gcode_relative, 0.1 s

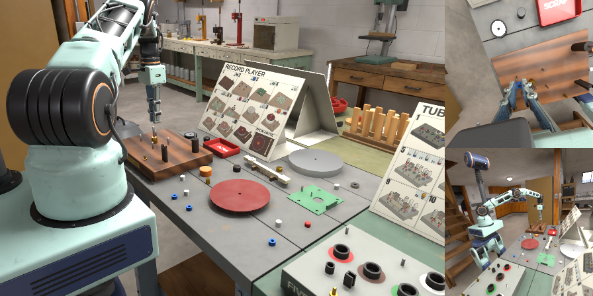R 422 552 122, -1 -2 -100, 1 -100 2, 15. Base. Camera -65 -474 487, 56 73 -40, 79 -61 0

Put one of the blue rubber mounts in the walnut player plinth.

G91 G1 X0.4 Y1.3 Z-1.0 A0.0 B0.0 C0.0 S0.0
